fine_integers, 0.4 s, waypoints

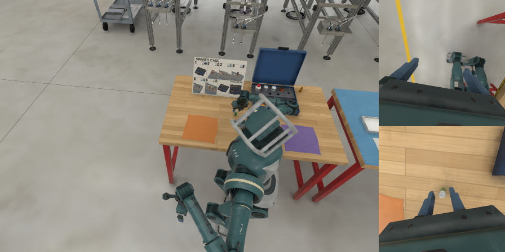R 174 -507 61, 13 -22 -97, -87 -50 0, 36. L 289 352 216, 0 0 -100, 0 -100 0, 110. Base. Camera 166 657 1272, 20 -59 -79, -95 -32 0
17434,-50687,6135,25935,-15008,3406,3596,28895,35180,21633,31416,10,3,11000,0,0,0

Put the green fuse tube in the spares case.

17420,-50707,4259,25932,-15003,3426,3596,28894,35184,21630,31414,8,1,11000,2,8,0
